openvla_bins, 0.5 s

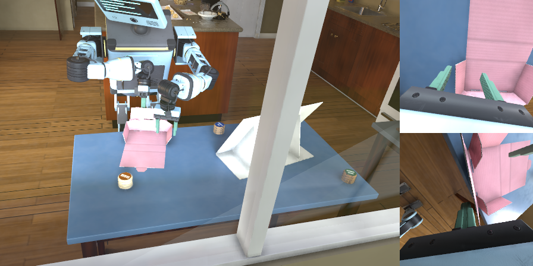R -278 -111 1656, -6 99 12, 7 13 -99, 0. L -152 -7 1526, -10 85 52, -99 -14 5, 67. Base. Camera 882, 8 -84 -53

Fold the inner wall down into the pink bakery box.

128 128 128 128 128 128 0 127 140 141 133 105 111 149 128 128 128
